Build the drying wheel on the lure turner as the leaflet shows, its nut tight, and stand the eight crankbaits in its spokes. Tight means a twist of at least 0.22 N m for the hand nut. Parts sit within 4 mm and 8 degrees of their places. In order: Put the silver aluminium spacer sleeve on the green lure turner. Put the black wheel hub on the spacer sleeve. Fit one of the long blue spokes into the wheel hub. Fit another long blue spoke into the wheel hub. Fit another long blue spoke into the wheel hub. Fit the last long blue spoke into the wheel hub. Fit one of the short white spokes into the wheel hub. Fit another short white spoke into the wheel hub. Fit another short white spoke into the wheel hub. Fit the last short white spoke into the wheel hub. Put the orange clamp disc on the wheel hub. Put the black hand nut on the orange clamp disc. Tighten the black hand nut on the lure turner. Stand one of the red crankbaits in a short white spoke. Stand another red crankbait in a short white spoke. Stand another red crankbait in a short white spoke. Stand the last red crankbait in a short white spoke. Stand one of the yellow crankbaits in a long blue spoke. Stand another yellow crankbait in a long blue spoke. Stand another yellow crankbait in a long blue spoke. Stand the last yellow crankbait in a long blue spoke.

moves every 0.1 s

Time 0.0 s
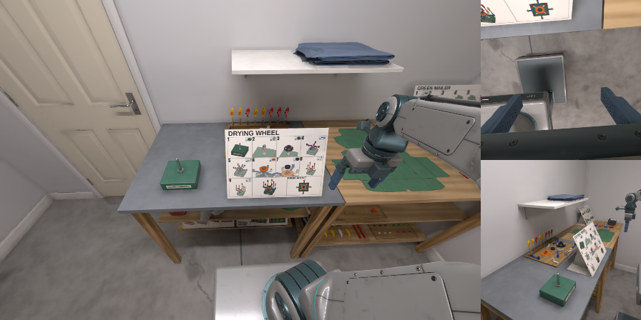C543 R580601326499600500600501504110e549522246

hold
R500503500
R500510500e500509500
R500517500e500518500
R500519500e500522499
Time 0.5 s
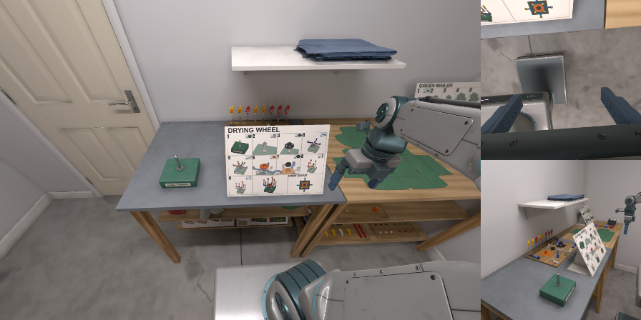C543 R580601326499600499600501504110e549522247

R500516500e500519499
R500509500e500511499
hold
hold
R500501500
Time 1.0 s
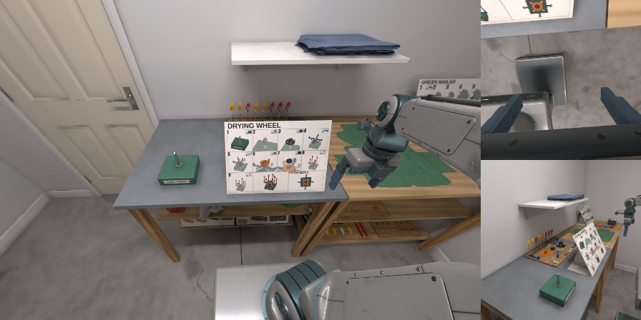C543 R580600326499600500600501504110e549522246

hold
hold
R497496502
R492491506
R485484512
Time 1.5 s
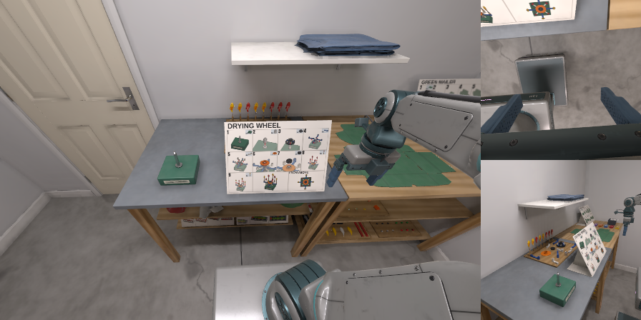C543 R578598328499600499600501504110e549522247

R479477518
R473470526498501501500
R469466533497501501500
R468466540497500501500
R469468543496501501460
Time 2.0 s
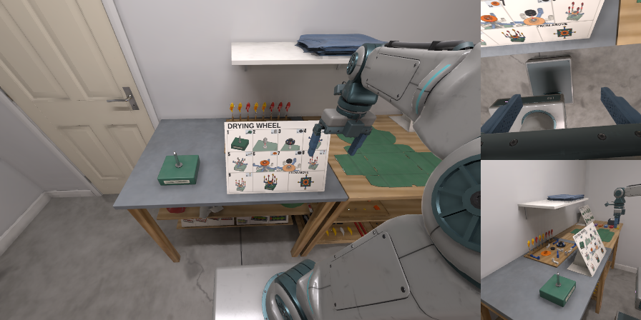C543 R563581344499600495600502502110e544520259

R471471548495501501460
R474475552495500501460
R477480552495500502473
R481483551495500502500
R484488547497499502500
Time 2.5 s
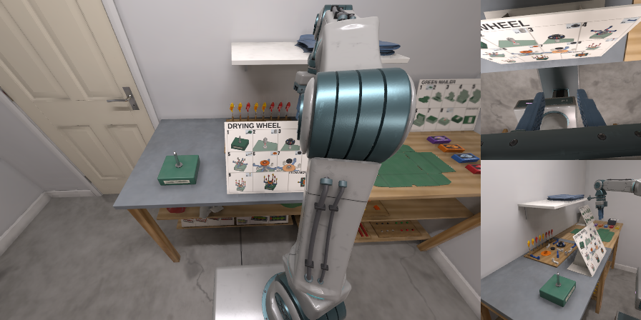C543 R551569371496599486600504502045e529524293

R487493540499498502500
R490495526502496501500
R491496515505496501500
R490496498509496500500
R488495482513496500500
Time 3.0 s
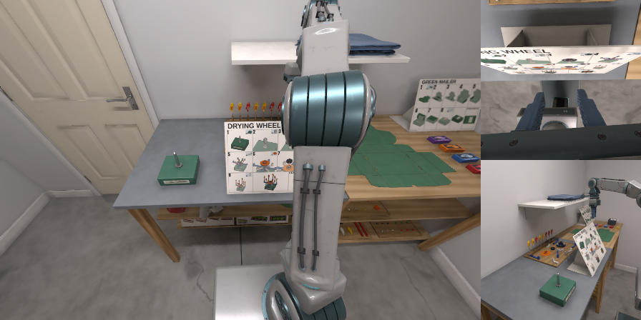C543 R544567379496600494599505509045e526527302

R486493468515497499500
R484492460516498499500
R482491463514499499500
R482489470511501500500
R484490484507501500500
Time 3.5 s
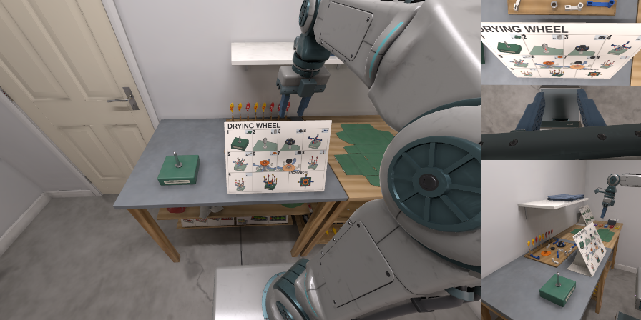C543 R535562362497598519599501511045e539519266

R487491495
R492494500501500500500
hold
hold
R500500500
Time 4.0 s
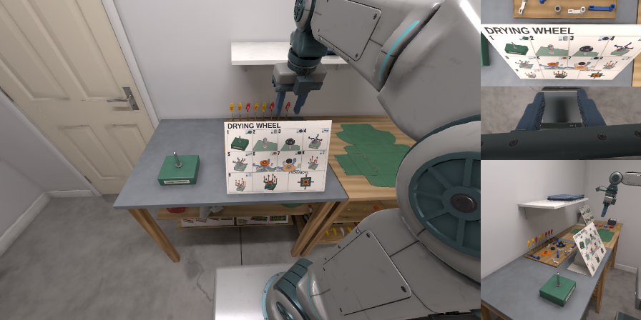C543 R532560362498598521599500511045e541520264

hold
B502500506
B506500518
B512500535
R499501501 B517501550
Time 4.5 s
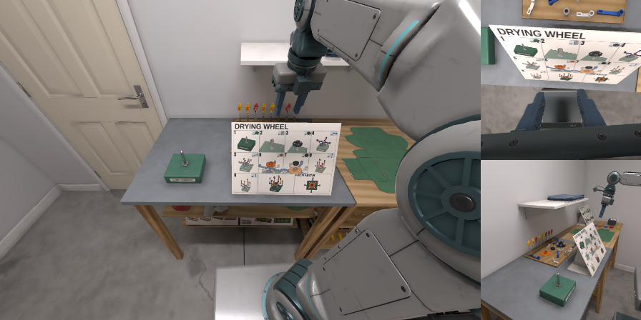C543 R532560362497598521599500511045e541520263

B521501562
R499500500 B524502568
R499500500 B525502570
B524502568
B521501560
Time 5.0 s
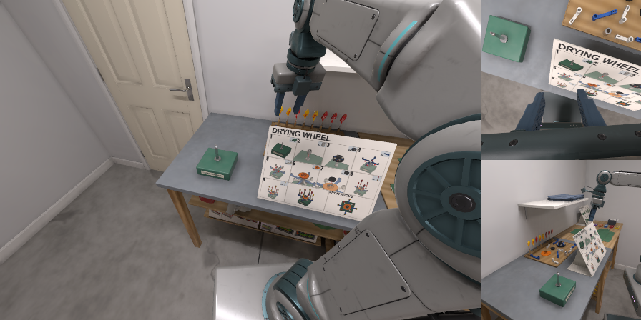C543 R532560362498598521599500511045e541520262

B518501550
B513501538
B508500523
R501499499 B504500505
R502499499 B506500487
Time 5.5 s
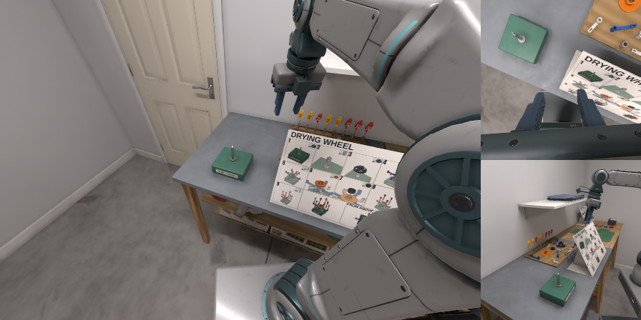C543 R532560362498598521599500511045e541520264

B512500470
R501501502 B519499454
R501501502 B525499442
B529498434
R501500500 B532498430
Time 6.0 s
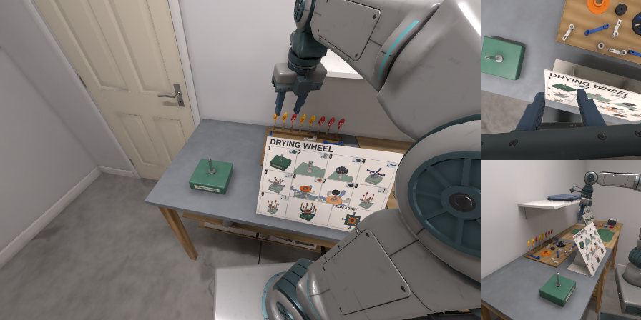C543 R532560362498598521599500511045e541520264

R501500500500501500500 B532498429
B530498434
R500500499500500500500 B526499442
B520499455
B514499470
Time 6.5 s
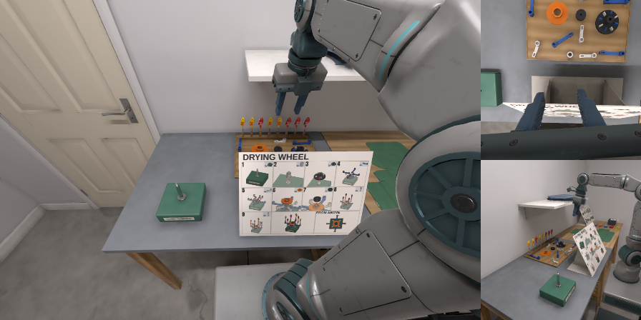C543 R533560361498598521599500511045e541520262

B506500485
R499499500
hold
R499500500
hold
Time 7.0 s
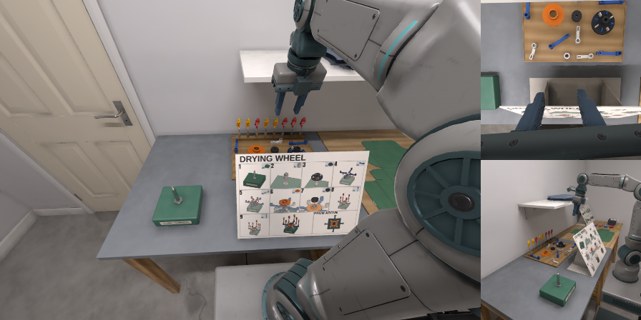C543 R532560362498598521599500511045e541520263

hold
hold
hold
R497504501501498499500
R493509503502495499500
R488520505503492498500
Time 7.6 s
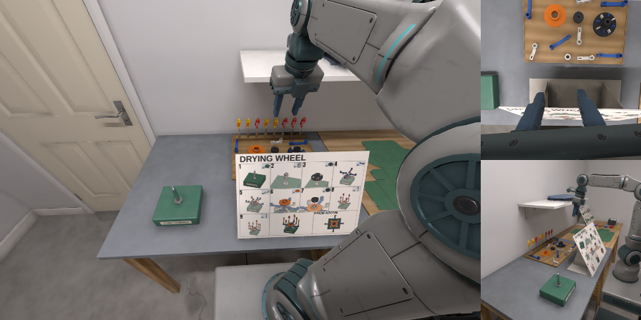C543 R531562362498597522599499514045e541520263

R485531508504490497500
R482542512504487497500
R480550515504486497500
R478554518503485496500
R478553520503485497500
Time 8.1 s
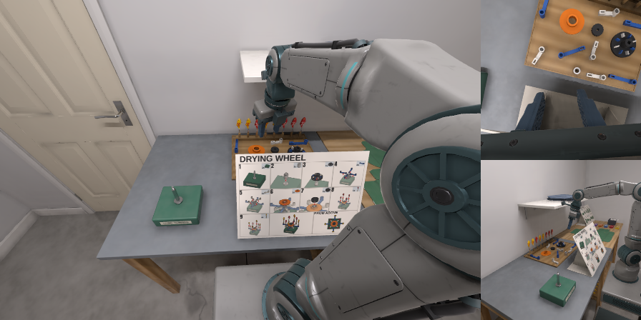C543 R521585369498596528593491537045e538519267

R480553523502486497500
R482553524501487498503
R483553526500488498500
R485552529500490499495
R488551530498492500500
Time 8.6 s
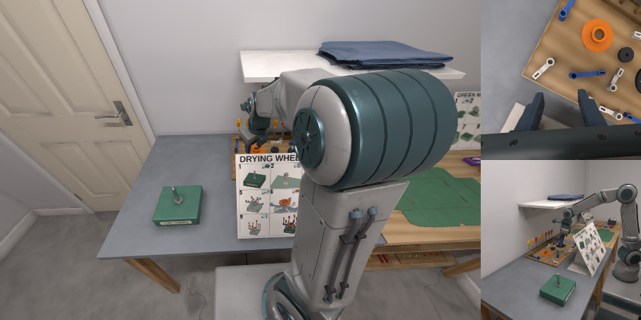C543 R511613382495596528581488557043e524522286

R493548530496495501500
R500541528494499502500
R506532523493503503500e486520541
R514522516492509503500
R520515508491514502500
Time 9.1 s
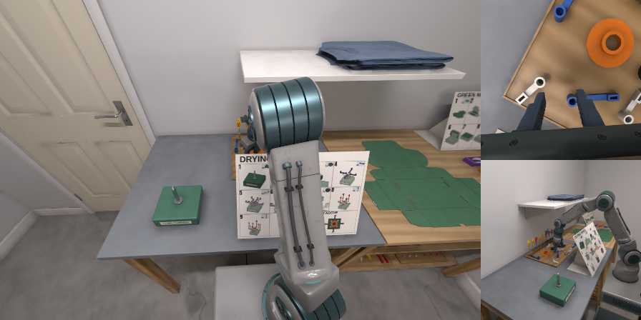C543 R512632394492598518581496558043e515532309

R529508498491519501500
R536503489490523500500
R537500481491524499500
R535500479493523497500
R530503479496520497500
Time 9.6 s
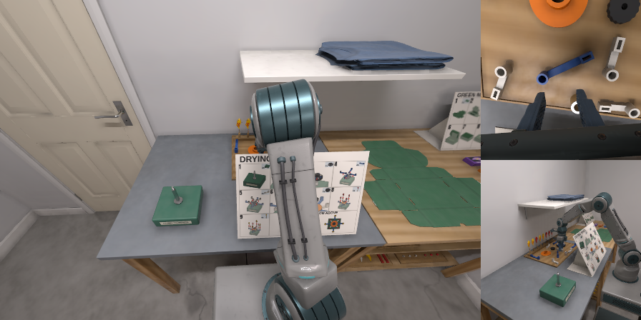C543 R530636389496600503598503519043e517534312

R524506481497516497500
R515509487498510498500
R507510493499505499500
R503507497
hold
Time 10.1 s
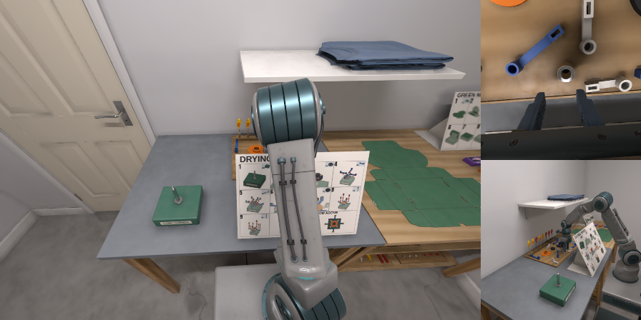C543 R537640383499600500600501502043e517533312

hold
hold
hold
R501499504
R503499509
R504498514500499499500
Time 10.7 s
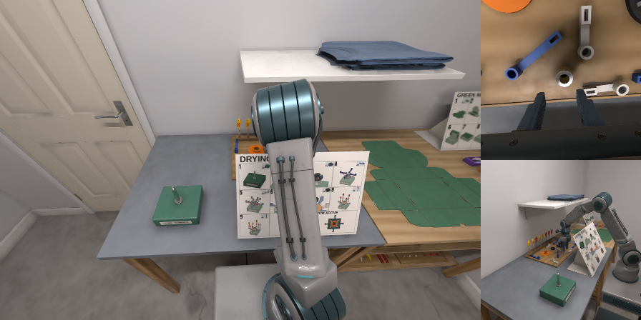C543 R538639385500600500600500502043e517534313

R504498516
R503500514
R503503509
hold
hold
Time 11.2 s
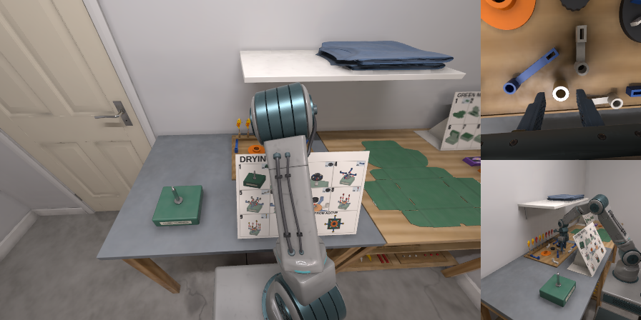C543 R540640390500600500600500503043e517537318

hold
hold
R500505500
R501511500
R501516500
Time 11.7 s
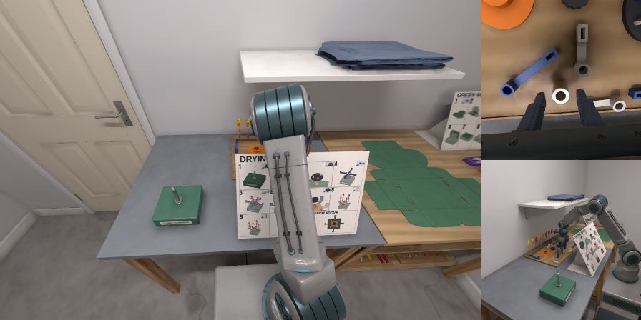C543 R540642390500600500600500503043e517538319

R500517500
R500514500
R500510500
hold
hold
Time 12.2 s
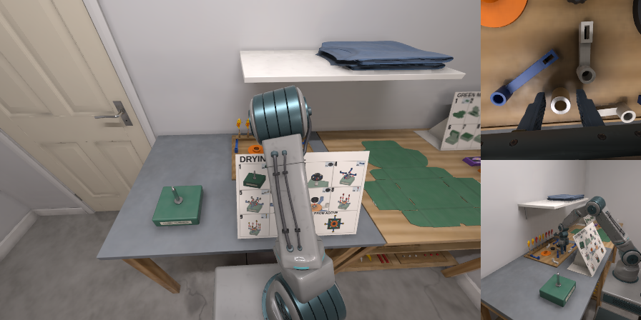C543 R540648390500600500600500503043e517540321

hold
R500500500500500500474
hold
hold
hold
R500497500e497500499
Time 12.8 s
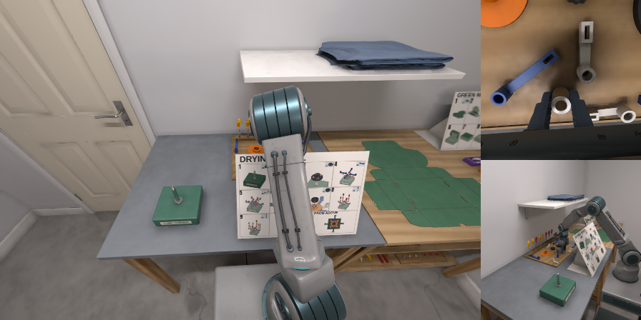C543 R540648390500600500600500503025e517540321

R500492500e497498496
R500487499
R501482500
R500484500
hold
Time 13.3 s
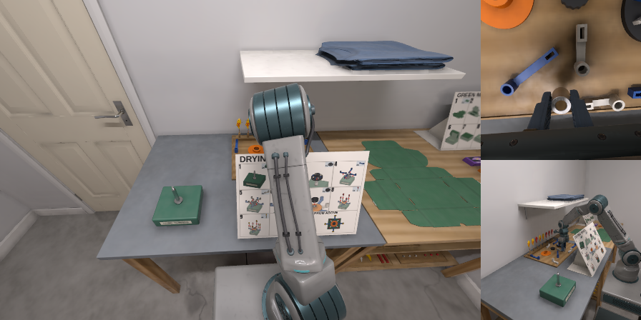C543 R540641390500600500600500503025e516538318

hold
hold
R496495500
R490490500500501500500
R478488498499502499500
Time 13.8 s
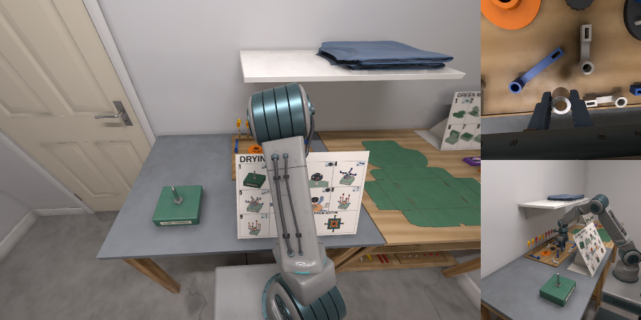C543 R537638390500600500600500502025e516537317

R467489496499503499500
R455490493499504499500
R447490490499504499500
R443490486499503499500
R443489483499502499500e479497480
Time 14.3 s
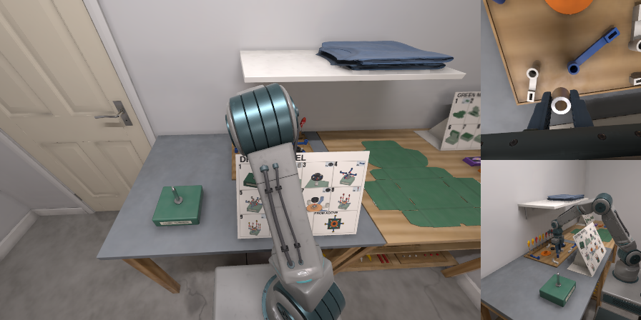C543 R510633385503600498600497496025e507535309

R445488481499502499500
R445487479
R446485476500501500500
R447483474
R449483472500499500500
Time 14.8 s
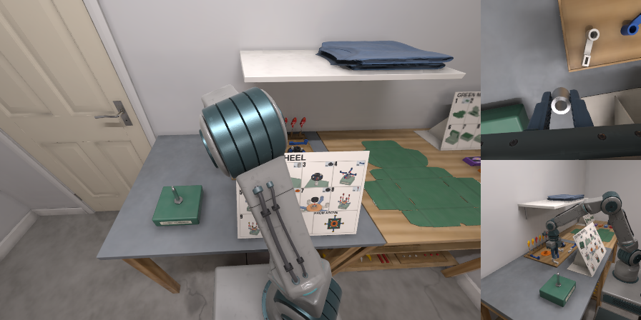C543 R481625373504600498600496494025e500532297

R451482471
R453480468500498500500
R455479466501498501500
R457478464501498502500e500494477
R459478463500497502500
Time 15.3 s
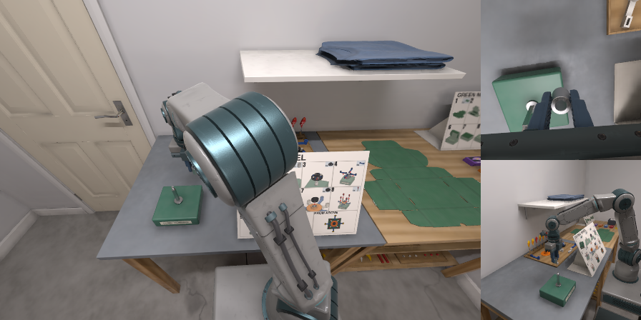C543 R456614355503600499600497497025e498529285

R464481464500496501500
R470485468500497501500
R476490473500497502500
R483496478
R490503485500499501500
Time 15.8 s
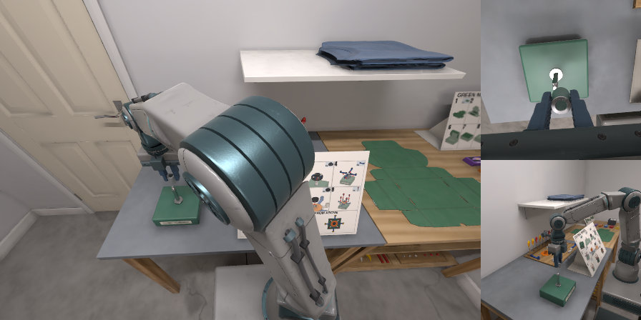C543 R443608340501600500600499502025e500527278

R495507492500499501500
R498506498
hold
hold
hold
R499502502
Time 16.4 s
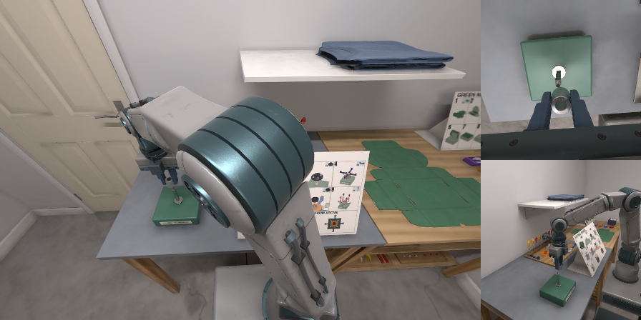C543 R442610339500600500600500503025e500527278

R498506505499500499500
R498511504
R498515502
R499513500
R500511500
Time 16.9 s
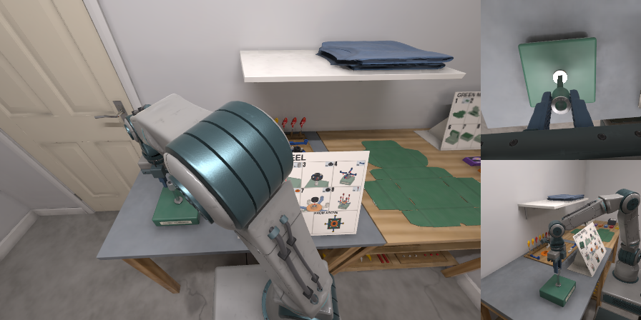C543 R441616340501600499600499503025e496529280

R501509500
R500506500
R500505500
R500505500
R501506500
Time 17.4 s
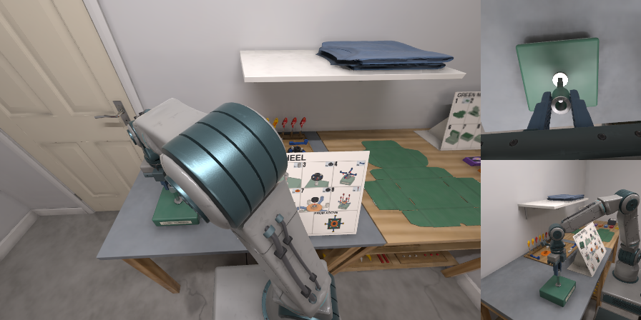C543 R441620341501600499600499503025e495529280

R501507499
hold
hold
hold
R501505500
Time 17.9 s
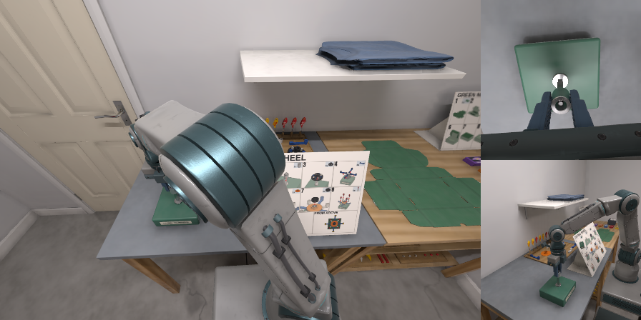C543 R441622341501600499600499503025e494529280

R501511499
R501516499
R501519499
R501520499
R501519499
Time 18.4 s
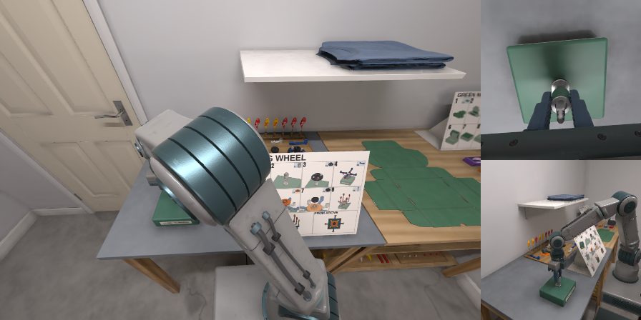C543 R441631340501600499600499503025e492531282

R501515499
R501511499
R501507499
R501505499
hold
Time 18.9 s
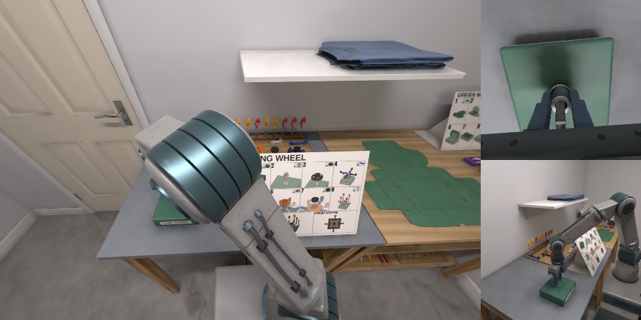C543 R441635341501600499600499503025e489532283

hold
R501501499499500500515
R501501499500500500509e497501498
hold
hold
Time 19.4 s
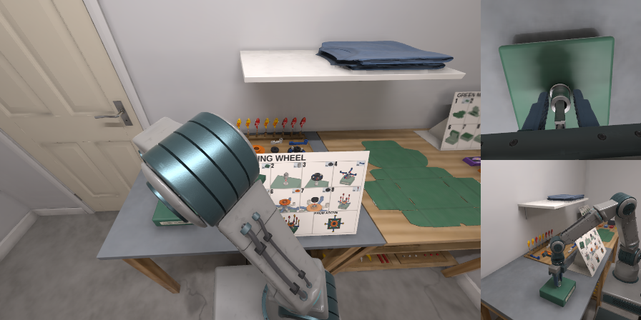C543 R441636340501600499600499503034e489533282

R501498501
R500492501
R500483500
R500472500
R501463500
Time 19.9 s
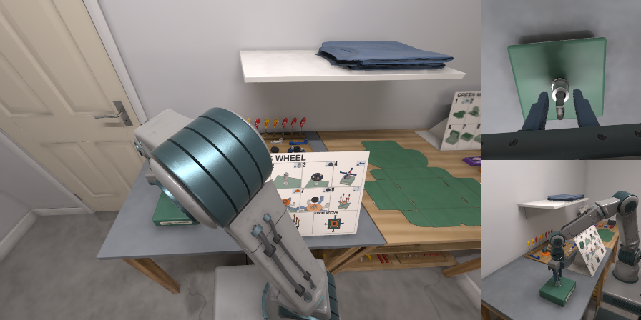C543 R441629340501600500600499503034e492531281

R501463500
R501468501
R506477507499500499500
R514485515499501499500
R524494525499503500500
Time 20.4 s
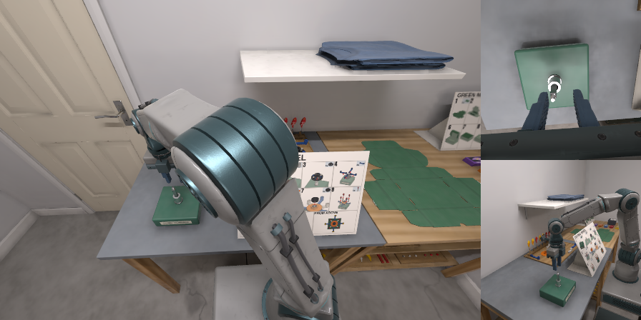C543 R444614344502600499600498503034e497528281

R534502532499504500500
R542509538500505500500
R546513540500506500509e501503516
R549516538500506500500e500504518
R550518536500506500500e501505520
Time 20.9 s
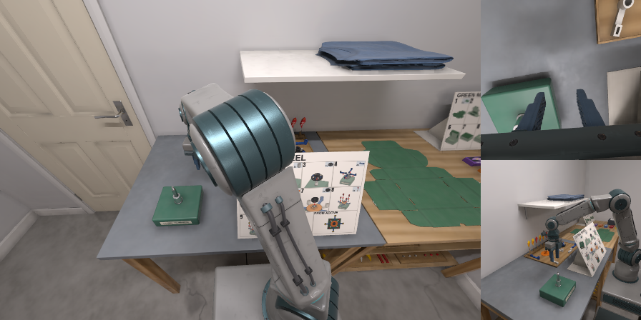C543 R469620365501600498600499492043e499529289

R552518535500507500500
R552519534500507500500
R553519532501508500500
R554519531501508500500
R554518530501508500500
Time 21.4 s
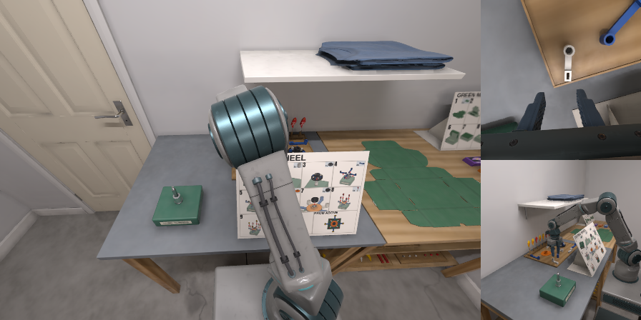C543 R495629380500600498598499479043e502533302

R554518529501508500500
R555517528501509500500e508514530
R557515527501509500500e509515531
R557514526501509500500e514516531
R558513525501510500500e518517531
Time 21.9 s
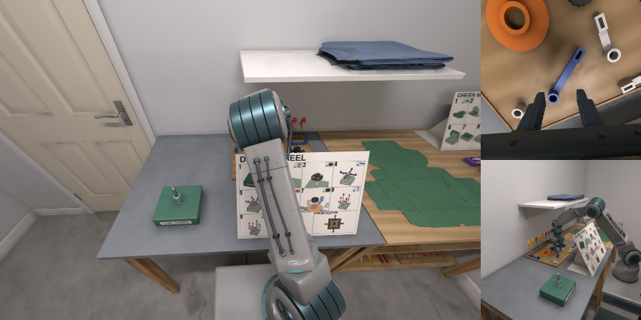C543 R528639396499600499592500462043e507541319

R558511525501510500500e520518531
R559509525501510500500e523518530
R559506524501511500500e526519529
R559501523501512500500e528520526
R554495523501512500500e528520523
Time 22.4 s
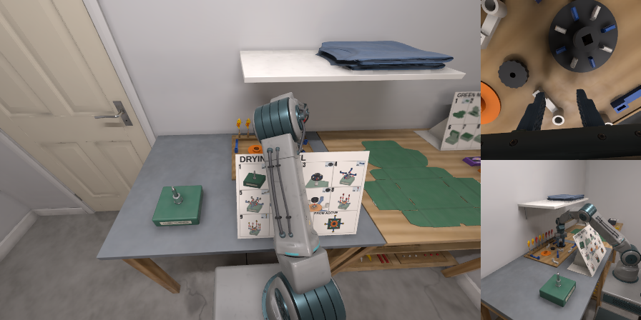C543 R560641409499600500583501444043e521551335

R548490522501511500500e526519520
R537486519501510499500
R526486516500508499500
R513492511500506499500
R506501507
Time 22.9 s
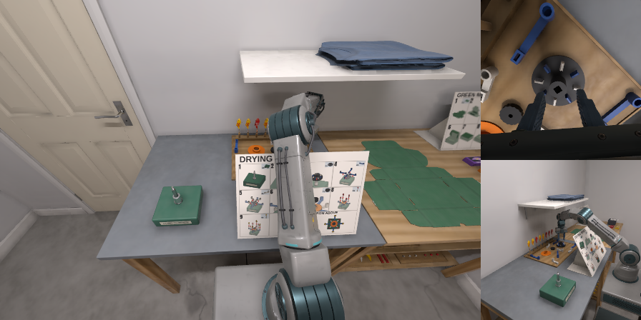C543 R574636418500600500573500432043e531560343

R501502504500501500500
hold
hold
hold
hold
R500505501
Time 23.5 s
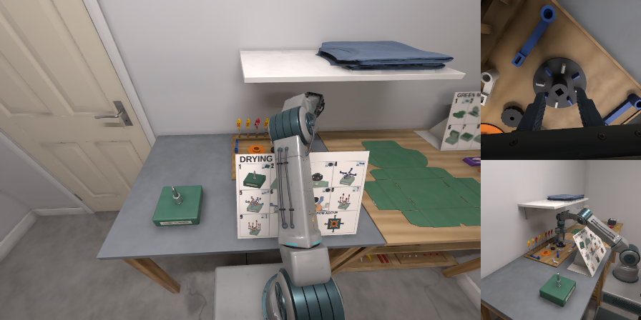C543 R575637418500600500573500431043e532561344

R499510501
R499514501
R500514500
R500512500
R500508500
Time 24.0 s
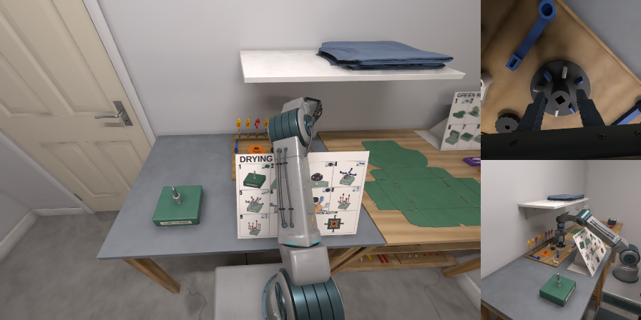C543 R574643419500600500573500431043e532563345

R500504500
hold
hold
R500500500500500500475
hold
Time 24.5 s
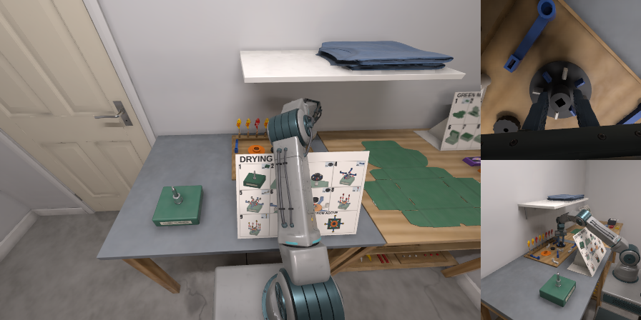C543 R574644419500600500573500431028e532563345

hold
hold
R500499500
R500494500
R500489500
R500484500
